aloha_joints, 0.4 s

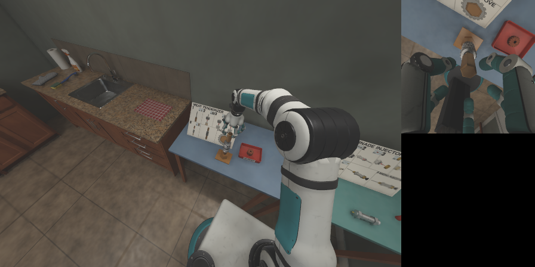R joints -36 34 88 0 58 142, 546 350 346, 1 0 -100, -28 -96 0, 67, tips 0 -43 147, 39 -13 147, 25 33 147, -23 34 147, -41 -13 147. Torso joints 903. Base. Camera 6 230 982, 52 33 -79, 54 -84 0
[-0.624, 0.596, 1.533, -0.002, 1.005, 2.480, 0.43, 0.000, -0.043, 0.147, 0.039, -0.013, 0.147, 0.025, 0.033, 0.147, -0.023, 0.034, 0.147, -0.041, -0.013, 0.147, 0.903, 0.000, 0.000, 0.000]

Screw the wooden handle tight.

[-0.628, 0.438, 1.636, -0.002, 1.065, 2.483, 0.62, 0.000, -0.057, 0.147, 0.054, -0.018, 0.147, 0.034, 0.047, 0.147, -0.034, 0.046, 0.147, -0.055, -0.018, 0.147, 0.903, 0.000, 0.000, 0.000]
